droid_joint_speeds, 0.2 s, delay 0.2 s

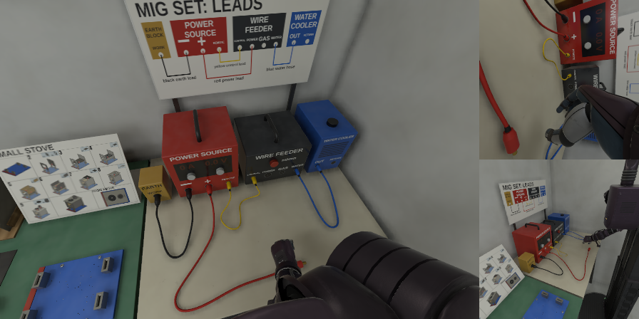R joints -43 26 -23 127 -52 -68 37, 203 -250 101, 2 -62 -79, 100 2 2, 20, tips 13 17 104, 13 62 105, 6 36 62, -9 34 56, -18 33 50. Torso joints 891. Base. Head -27 50. Camera 117 -38 758, 57 -29 -77, -45 -89 0

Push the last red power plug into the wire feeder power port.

[0.12, -0.34, 0.12, -0.45, -0.28, -0.01, 0.17, 0.76, 0.000, 0.000, 0.000, 0.000, 0.000, 0.000, 0.000, 0.000, 0.000, 0.000, 0.000, 0.000, 0.000, 0.000, 0.000, 0.003, 0.000, 0.000, 0.00, 0.00, 0.00]
